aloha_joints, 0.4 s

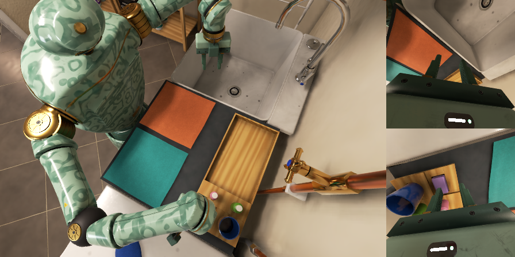R joints 100 38 -70 79 133 -136 2, 608 -258 74, 0 -2 -100, -100 3 0, 40. L joints 121 56 -79 120 152 -122 47, 444 218 167, 8 -12 -99, 89 46 1, 45. Torso joints 202. Base. Camera 603 -226 745, -18 30 -94, 90 44 -3
[2.118, 0.980, -1.373, 2.091, 2.652, -2.134, 0.824, 0.40, 1.743, 0.655, -1.218, 1.382, 2.315, -2.371, 0.042, 0.36, 0.202, 0.000, 0.000, 0.000]

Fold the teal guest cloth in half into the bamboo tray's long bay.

[2.077, 0.696, -1.401, 2.110, 2.540, -2.026, 0.894, 0.40, 1.778, 0.899, -1.289, 1.833, 2.447, -2.310, 0.249, 0.41, 0.202, 0.000, 0.000, 0.000]
